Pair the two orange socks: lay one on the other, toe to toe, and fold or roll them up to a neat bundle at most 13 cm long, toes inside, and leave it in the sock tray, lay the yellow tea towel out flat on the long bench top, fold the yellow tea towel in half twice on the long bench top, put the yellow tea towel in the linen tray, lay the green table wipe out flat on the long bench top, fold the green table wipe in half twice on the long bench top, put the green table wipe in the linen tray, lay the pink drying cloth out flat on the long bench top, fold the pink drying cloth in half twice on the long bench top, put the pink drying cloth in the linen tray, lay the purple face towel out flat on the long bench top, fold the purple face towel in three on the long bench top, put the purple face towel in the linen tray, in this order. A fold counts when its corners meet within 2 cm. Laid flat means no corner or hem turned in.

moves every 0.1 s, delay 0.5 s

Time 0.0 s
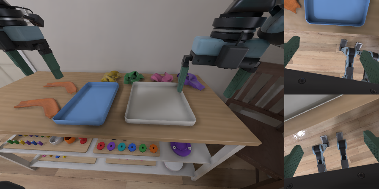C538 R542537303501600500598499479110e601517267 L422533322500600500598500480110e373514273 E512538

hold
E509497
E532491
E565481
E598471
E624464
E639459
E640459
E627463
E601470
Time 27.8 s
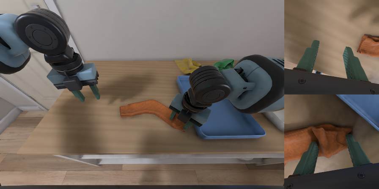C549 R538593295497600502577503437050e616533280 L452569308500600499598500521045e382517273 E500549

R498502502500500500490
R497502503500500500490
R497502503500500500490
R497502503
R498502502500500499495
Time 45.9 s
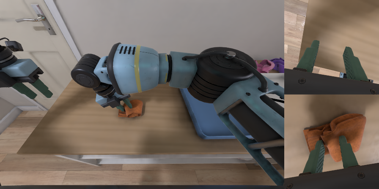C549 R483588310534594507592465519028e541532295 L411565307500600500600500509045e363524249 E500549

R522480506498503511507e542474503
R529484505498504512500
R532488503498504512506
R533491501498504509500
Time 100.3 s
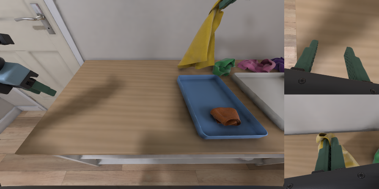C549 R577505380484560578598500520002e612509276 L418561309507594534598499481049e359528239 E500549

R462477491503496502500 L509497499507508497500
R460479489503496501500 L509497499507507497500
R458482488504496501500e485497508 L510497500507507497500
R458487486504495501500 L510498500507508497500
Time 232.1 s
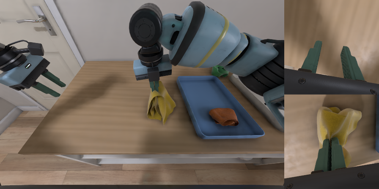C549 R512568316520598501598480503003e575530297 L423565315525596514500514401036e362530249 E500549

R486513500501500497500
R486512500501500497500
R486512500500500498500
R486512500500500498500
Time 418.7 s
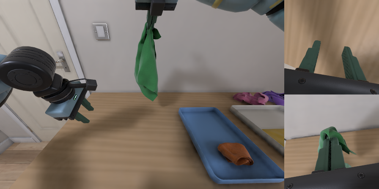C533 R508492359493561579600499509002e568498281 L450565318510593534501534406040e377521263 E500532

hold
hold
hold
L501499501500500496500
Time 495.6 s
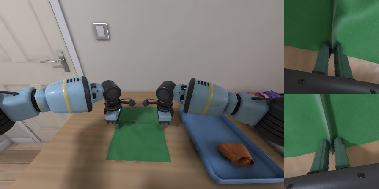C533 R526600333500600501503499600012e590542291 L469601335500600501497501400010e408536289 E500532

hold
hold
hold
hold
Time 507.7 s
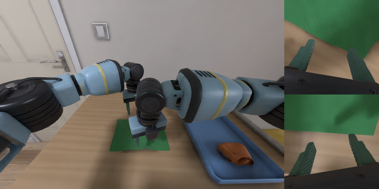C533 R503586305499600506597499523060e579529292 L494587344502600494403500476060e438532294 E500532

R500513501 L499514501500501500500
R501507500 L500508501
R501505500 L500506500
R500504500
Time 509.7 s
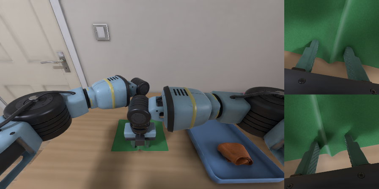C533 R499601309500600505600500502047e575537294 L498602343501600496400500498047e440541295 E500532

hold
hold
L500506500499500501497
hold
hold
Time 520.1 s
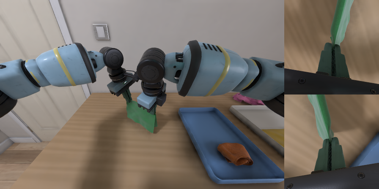C533 R513568327508596527555473579003e582521290 L485569348521596517445526421003e415523289 E500532

R503501513504486499500 L498500498503486499500
R503501514503486499500e507501498 L498501498503486499500
R503501515503486499500 L497501497503486499500e497493496
R502501515503486499500 L497501497503487499500
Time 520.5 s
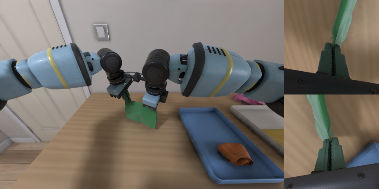C533 R515568333503594533537468587003e585523289 L483569348519595526463531413003e411521287 E500532

R502501514503487499500 L498500497503487499500
R501501510503490499500 L499502498503490499500
R501501507502493499500 L499501499502493499500
L499501499
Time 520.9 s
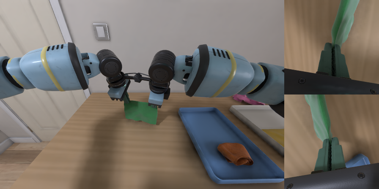C533 R516568340496592538516463591003e588523288 L482569346513593535485537408003e410518286 E500532

hold
hold
hold
hold
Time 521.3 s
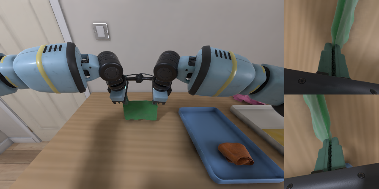C533 R517568344492591541502459591003e589525289 L482569346509591540498541409003e410516285 E500532

hold
hold
hold
hold
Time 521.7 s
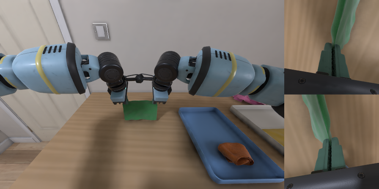C533 R517568345491591541500459591003e589525289 L482569345509591541500541409003e410516285 E500532

hold
hold
R500503496501500500500 L500503496
R500507491 L500507491501500500500
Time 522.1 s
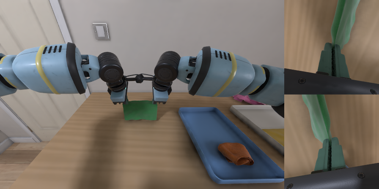C533 R517568345491591541500459591003e589525289 L482569346509591541500541409003e410517285 E500532

R501510486501500500500 L499509485
R501510483 L499509481501499500500e493497496
R501508480501500500500 L499508480
R501506479 L499506479
R500507479 L499505478
R500508480 L499505478
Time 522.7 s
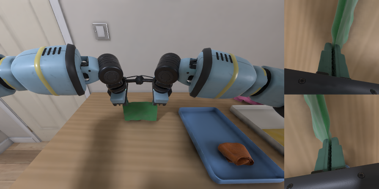C533 R517570342491590542501458591003e591526288 L482571343509591542500542409003e408517284 E500532

R500508480e504498498 L499507479
R501509479 L499510481
R501511480 L500513481
R501514482 L500515482
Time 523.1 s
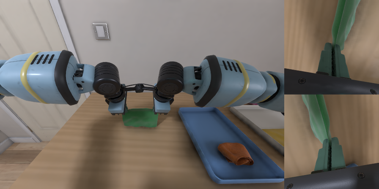C533 R517574334491590543501457590003e595527287 L482575334509590542501543409003e405516283 E500532

R500515483 L499515483
R500516484 L499516484
R500517485 L499518486e500504501
R500518486e500506501 L500519487
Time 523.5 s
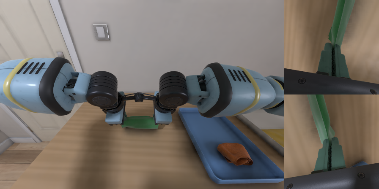C533 R517578325491590543501457590003e597528287 L482579325509590542501542409003e403517282 E500532

R501518487 L500519487
R501517487 L500518487
R501517486 L500517487
R501516487 L500515487
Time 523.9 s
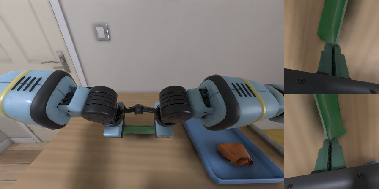C533 R517585318491590543501457590003e597531287 L482586318509590542501542409003e402519283 E500532

R500513490 L500512489
R500509493 L499509492
R500505496 L499505496
hold
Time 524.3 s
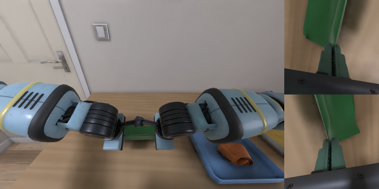C533 R517592312491590543501457590003e598534287 L482593313509590542501542409003e403522284 E500532

hold
hold
R500500497500499499515 L499500497500500501514
R501499495500499499529 L499500495500500501529
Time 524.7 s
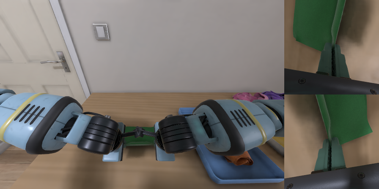C533 R517597308491590543501457590003e597537288 L482598308509590542501542409003e403524285 E500532

R501498494500500500500 L499499494
R503497494 L497497494
R508497495 L491497495
R514497497 L486497497
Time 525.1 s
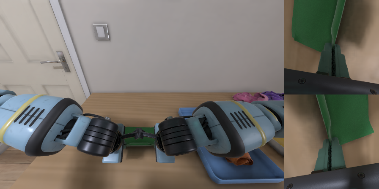C533 R517597307491590543500457590012e597537288 L481598308508590542501542409008e403524285 E500532

R518496499 L483496499e482496489
R519493500499500500504e520493489 L482493500499500500504
R518490502497500499500 L483491502497500500500
R516488504494500499512 L484489504494500501511
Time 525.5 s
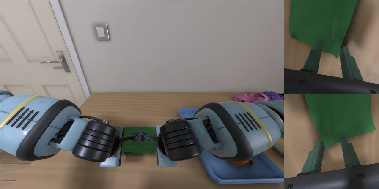C533 R520596305491590543500457590032e599536287 L479597305508590542500543410032e401524284 E500532

R518486506490501498500 L481485507490500502500
R521483507488501498500 L479482508488499502500
R517485505490500498500 L482485506491499502500
R511490503494500499500 L488491503494500501500
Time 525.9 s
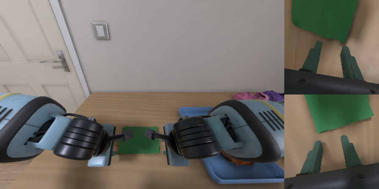C533 R527592304492591541500459591036e607533282 L472593305508591541500541409036e393521278 E500532

R506495502497501499500 L494495502497500501500e498495497
R502498501
R500500500500500500500
hold
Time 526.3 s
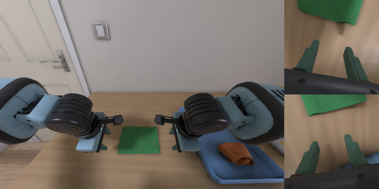C533 R534586307494596527500473596046e612530278 L464587308505596527500527404045e387519273 E500532

R498501499 L502501499499500500500
R488502495498500500500 L511501495497500500500
R478503492495500500500 L521503491495500500500
R473504490494500500500 L526505489494500500500
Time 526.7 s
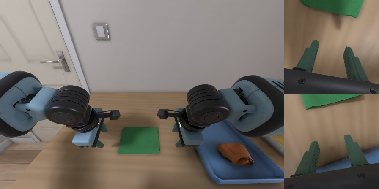C533 R536585308495597525500475597046e613530278 L462586308505597525500525403045e387519273 E500532

R472507489493500500500e474499515 L526507489494500500500
R473511490492500500500 L525511491493500500500
R476516492492500500500 L524516494492500500500
R482522496494500500500 L518522497493500500500
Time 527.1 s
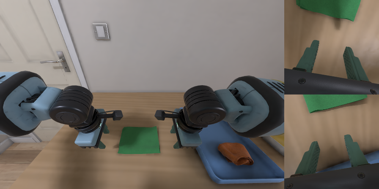C533 R531586306495598521500479598046e609530280 L467587306505598521500521402045e391518276 E500532

R488524499496500501500 L511524499496500499500e512512509
R494520500e495510503 L505520499
R499513500 L501512499
R500507501 L500507500
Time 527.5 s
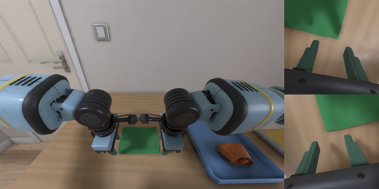C533 R519592302495599509500491600046e598532287 L479593302504600509500509400045e401521283 E500532

R501507500 L499507500
hold
R500501500500500500494 L500501500500500500494
R500500502 L499501501
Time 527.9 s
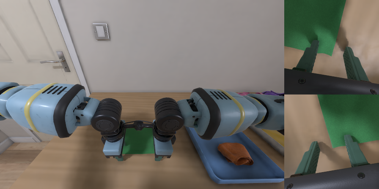C533 R516600302494600507500493600046e595537289 L481601302505600507500507400045e405524286 E500532

R500500503501500500490 L499501503501500500494
R500500504 L499501504
R500500504501500500494 L500501503501500500495
R500500504502500500500 L500501504502500500500
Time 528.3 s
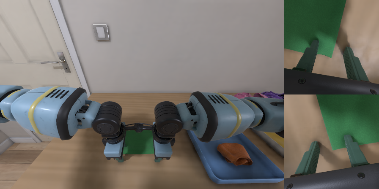C533 R517601302494600507500493600040e595538289 L481602302505600506500506400040e405525286 E500532

R499500504502500500494 L500501504502500500494
R499500504502500500500 L500501505502500500500
R500500504503500500494 L501501504502500500493
R500500504503500500500 L500501504503500500500
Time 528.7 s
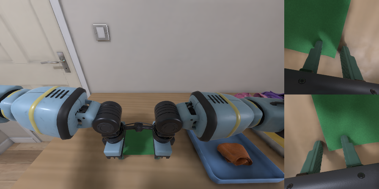C533 R517601303494600508500492600028e595538289 L481602303505600508500508400028e405525286 E500532

R500500504503500500494 L500501503504500500494
R500500504504500500500 L499501504504500500500
R500501503505500500497 L499501504504500500496
R500500504505500500500 L500501504505500500500
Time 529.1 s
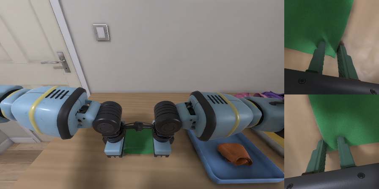C533 R516601305494599512500488599016e594538289 L481602305505599511500511401016e405525286 E500532

R500500504504500500495 L500502504505500500500
R501500504 L500502504
R501500503 L500502504
hold
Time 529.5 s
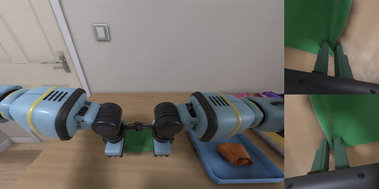C533 R516601306494598517500483598006e595538289 L481602307505598517500517401007e405525286 E500532

R500500501
hold
hold
R500490503502500499500 L500491503501500500500
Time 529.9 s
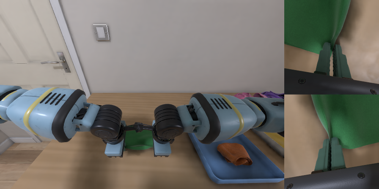C533 R517601308494598521500479598002e595537289 L481602308505598521500521402007e405524286 E500532

R501479506503500499500 L500480506503500500500
R500475508504500500500 L500475508504500500495
R500477509505500500500e500485498 L500476509505500500500
R500477511505500500500 L501477512505500500500e500486495
R499479511505500500500 L500479512505500500500
R499486508 L501486508
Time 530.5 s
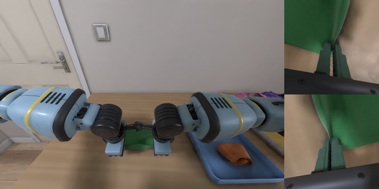C533 R517598309495597523500477597002e595535288 L481599309505597522500522403005e405522285 E500532

R500496502 L500496503
hold
hold
L500500499
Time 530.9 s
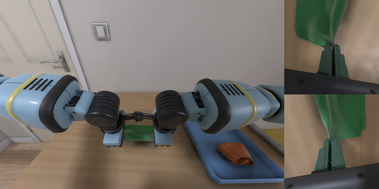C533 R517587313495595529500471596002e595528287 L481588313505595529500529404002e404516283 E500532

R500500501501500500500 L500499500
R500494506502500500500 L500493505502500500500
R500485511504500500500 L500485511504500500500
R499478516505500500500 L500478517506500500500
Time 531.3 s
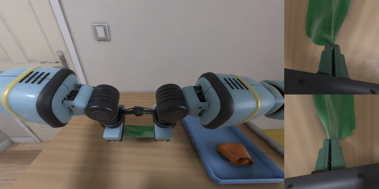C533 R517585314495595531500469595002e595528287 L481586315505595531500531405002e404516283 E500532

R499474520507500500500 L500474521507500500500
R500472522507500500500 L500472522507500500500e500498499
R501472523507500500500 L500473522507500500500
R500472523507500500500 L499473522507500500500
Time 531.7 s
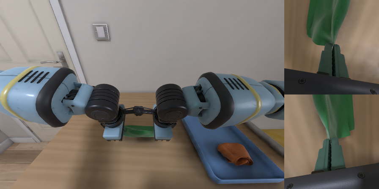C533 R517583316495594533500467594002e595526287 L481584316505594533500533406002e404515282 E500532

R499472524507500500500 L499472523507500500500
R499472524507500500500e495487497 L500472524506500500500e504497500
R500475523506500500500 L501473524506500500500e504504504
R500480519504500500500 L500480518505500500500
